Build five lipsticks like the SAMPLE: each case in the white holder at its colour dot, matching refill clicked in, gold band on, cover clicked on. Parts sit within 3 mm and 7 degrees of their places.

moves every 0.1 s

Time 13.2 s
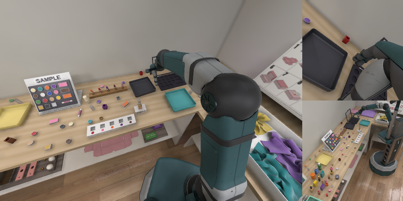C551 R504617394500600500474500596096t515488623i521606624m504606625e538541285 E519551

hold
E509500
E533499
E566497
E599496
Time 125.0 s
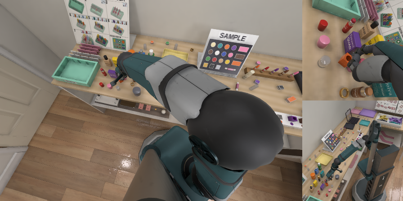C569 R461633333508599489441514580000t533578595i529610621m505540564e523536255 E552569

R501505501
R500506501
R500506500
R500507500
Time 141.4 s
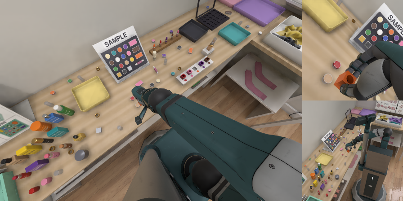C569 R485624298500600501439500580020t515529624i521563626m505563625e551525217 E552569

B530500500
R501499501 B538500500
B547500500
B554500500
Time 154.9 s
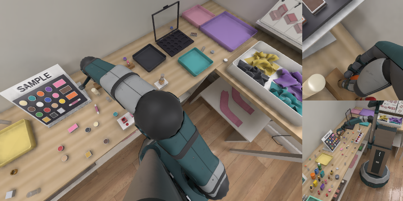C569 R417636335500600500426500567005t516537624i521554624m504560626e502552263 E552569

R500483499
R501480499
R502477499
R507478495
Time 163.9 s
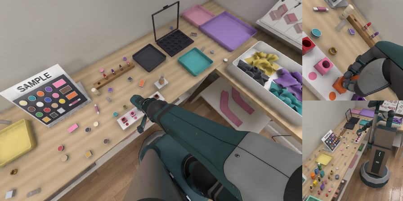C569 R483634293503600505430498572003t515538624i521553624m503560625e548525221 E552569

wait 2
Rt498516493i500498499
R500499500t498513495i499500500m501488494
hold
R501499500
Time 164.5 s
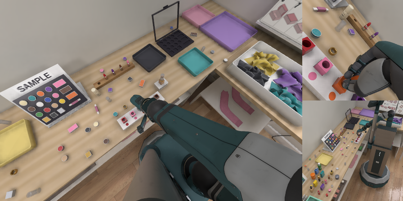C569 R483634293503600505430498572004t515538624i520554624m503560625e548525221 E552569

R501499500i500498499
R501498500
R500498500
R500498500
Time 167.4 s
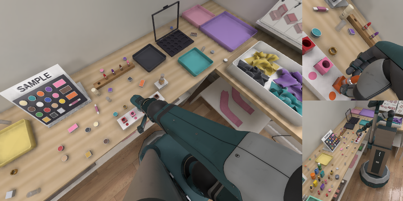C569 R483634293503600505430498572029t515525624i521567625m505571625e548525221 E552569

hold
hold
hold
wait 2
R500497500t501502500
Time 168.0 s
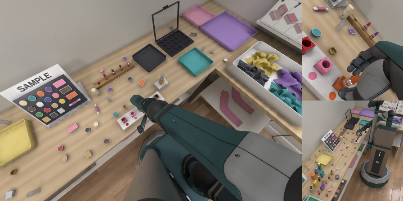C569 R483634293503600505430498572034t514522624i521571625m505571625e548525221 E552569

R500494500t501509499i500495500m500497500
R500490500t501503500i500498500m500499500
R499486500t501511498i500493499m500496499
R498482501t500497501i500501500m499500500
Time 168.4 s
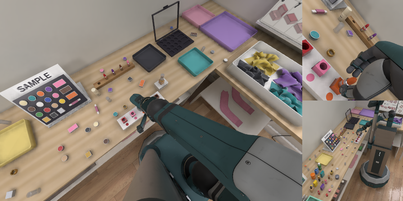C569 R483630293503600505430498572026t516528623i521567625m505569625e550525219 E552569

R497479503
R491483508m500501501
R485489515
R479496520
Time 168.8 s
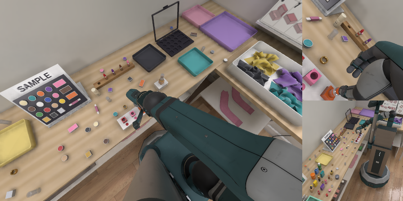C569 R479623297502600505430498572030t515525624i521569625m504570625e550525219 E552569

R475500523499500500500
R471501526
R468501528
R467501529500500501500
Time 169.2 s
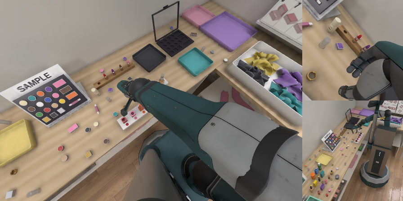C569 R468623307503600503430499571030t515524624i521569625m504570625e540526230 E552569

R467501529500500501500
R468501529500500501500
R468501529500501501500
R467501530
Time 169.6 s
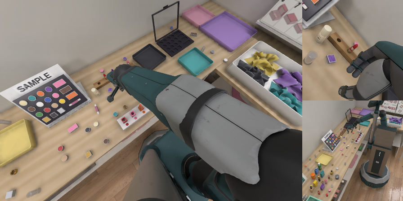C569 R454624320502600502430500572030t515524624i521569625m504570625e529530242 E552569

R466501530500501501500
R466501530
R467501529500501501500
R470501527500501501500
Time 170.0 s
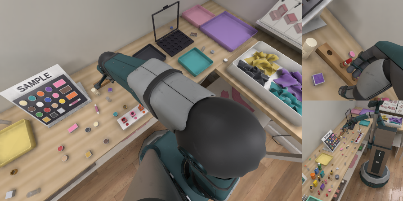C569 R440624332501600501431500572030t515524624i521569625m504570625e518538254 E552569

R473502524
R476505521500500501500
R479508518
R487514512500501501500
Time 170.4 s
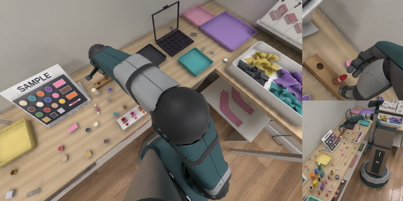C569 R430626342501600500431501572030t515524624i521569625m504570625e510546262 E552569

R494519506
R498520502
R499518501
R499514500
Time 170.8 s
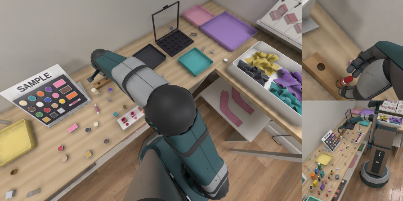C569 R428634343500600500432500573030t515524624i521569625m504570625e507550265 E552569

R500509500
R500505500
R500502500
R500501500
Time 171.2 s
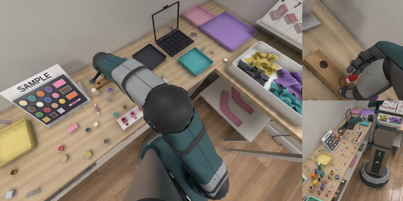C569 R428637344500600500432500573030t515524624i521569625m504570625e506551265 E552569

hold
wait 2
R500500501
R500501502
R500501502
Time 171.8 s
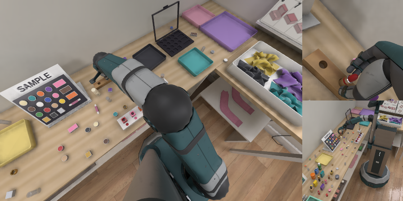C569 R428638344500600500432500573030t515524624i521569625m504570625e506551266 E552569

hold
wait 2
Rt500506500i500496500m500495500
hold
Rt500506500m500495500
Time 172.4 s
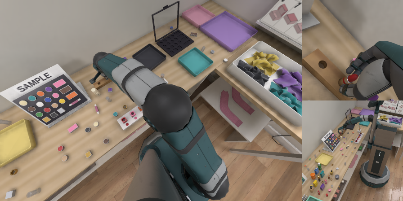C569 R428638344500600500432500573021t515529624i521565625m504565625e506551266 E552569

Rt500505500i500496500m500495500
Rt500504500i500496500m500495500
Rt500504500i500496500m500495500
Rt500504500i500496500m500494500
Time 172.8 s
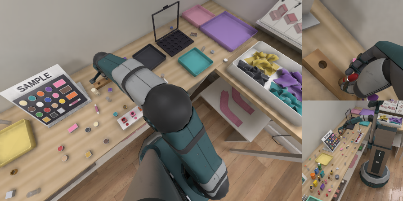C569 R428638344500600500432500573012t516534625i521561625m504560626e506551266 E552569

Rt500505500i500496500m500494500
Rt499500500i500501500m500497500
Rt500509497i500496498m500498498
Rt501518493i499490496m500495496
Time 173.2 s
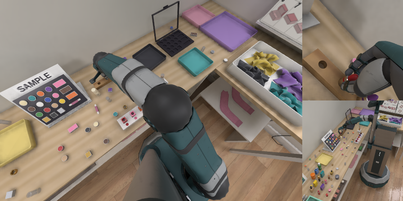C569 R428638344500600500432500573009t516535625i521560625m504557626e506551266 E552569

Rm500495497
hold
Ri500489497m500494498
hold
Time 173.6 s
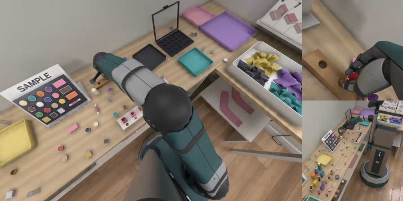C569 R428638344500600500432500573007t516537624i521560625m504557625e506551266 E552569

Rt501516494i499488496m501494497
Rm501494497
R500499500t501517494
R500497500i499488495
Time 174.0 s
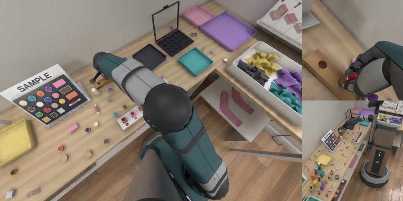C569 R428637344500600500432500573007t516537624i521560625m504557625e506551266 E552569

R500494501t501518493i500487495
R500490501
R500486501t502519493i499487495m500494497
R500483501m500493497
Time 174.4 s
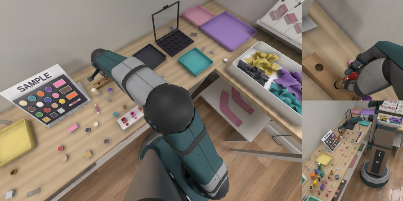C569 R428633345500600500432500573007t516537624i522560625m504557625e507551265 E552569

R501480500t502520492
R502478498i499486495
R506479493
R512483485t502521492i499485494
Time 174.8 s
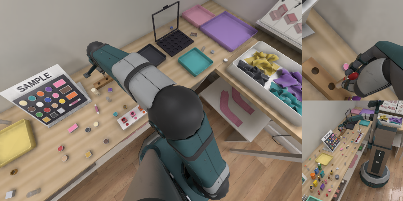C569 R429624343500600500432500573006t516537624i521560625m503556625e509547263 E552569

R518489476500499500500
R522494470
R524498467
R525499466499499499500
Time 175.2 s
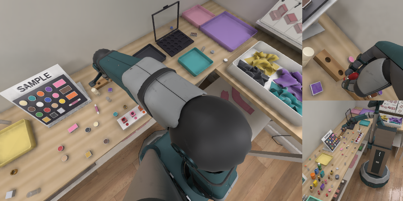C569 R439622330500600501431499572006t516537624i521560625m503556625e517538254 E552569

R525499466
R524499467500499500500
R524500466500499500500
R525500466499499499500
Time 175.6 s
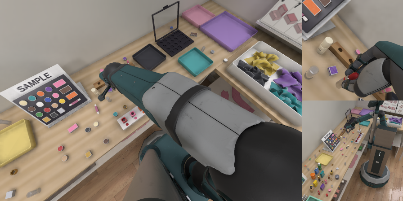C569 R449622316499600501430499571006t516537624i521560625m503556625e526531243 E552569

R525500466499499499500
R527499465
R526499466500498499500
R523500469
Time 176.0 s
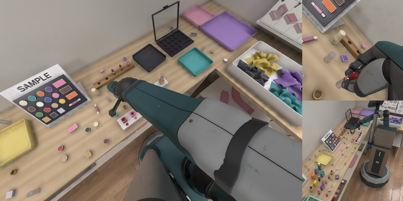C569 R460622302500600501428499570006t516537624i521560625m503556625e537526232 E552569

R519500473499499499500
R517500476499499500500
R516499479
R515500481
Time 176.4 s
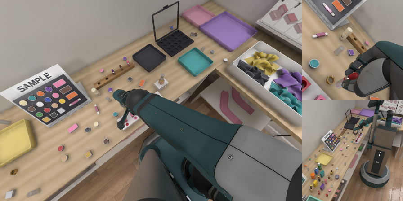C569 R467622292499600501427499569006t516537624i521560625m503556625e545525223 E552569

R513500484499499499500t501520492
R510500487
R507499490
R505499492500499500500
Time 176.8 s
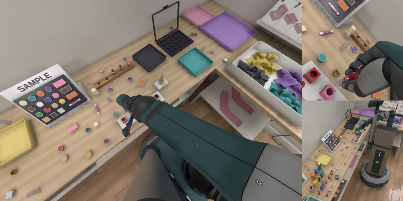C569 R471622287500600500427500568006t515537624i521560625m503556625e550525219 E552569

R503499495
hold
hold
hold
B500500505
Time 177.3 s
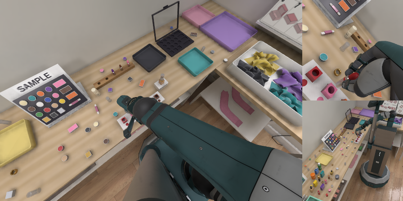C569 R472622286500600500426500568006t515537624i521560625m503556625e551525218 E552569

B500500519
B500500537
R500500499 B500500547
B500500545
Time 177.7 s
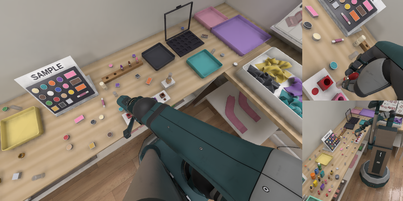C569 R472622286500600500426500568006t515537624i521560625m503556625e552525217 E552569

B500500531
hold
hold
hold
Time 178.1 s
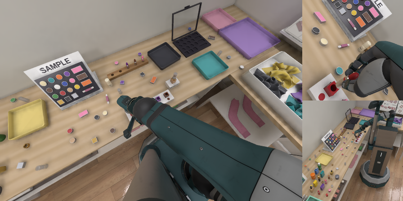C569 R472622286500600500426500568006t515537624i521560625m503556625e551525217 E552569

R500500500
hold
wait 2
R500501500
R500502500500501501500
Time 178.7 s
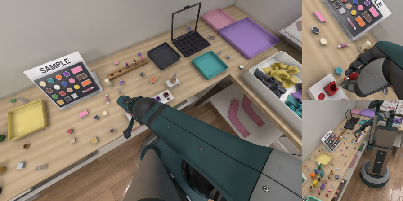C569 R472622286500600500426500568006t515537624i521560625m503556625e551525218 E552569

R500503500
R501504500500502501500
R501504501500502501500
R501505501500502502500
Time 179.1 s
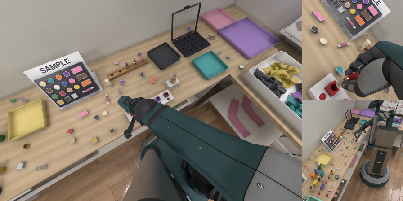C569 R472623286498600500428499569006t515537624i521560625m503556625e551525218 E552569

R501506500500502502500
R501507500499502501500
R501506500
R500506500500501501500
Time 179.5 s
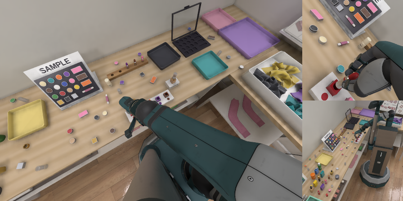C569 R472626286497600499430498571006t515537624i521560625m503556625e550525219 E552569

R500505500t500520492i499484493
R500504500
R500503500
R500503500
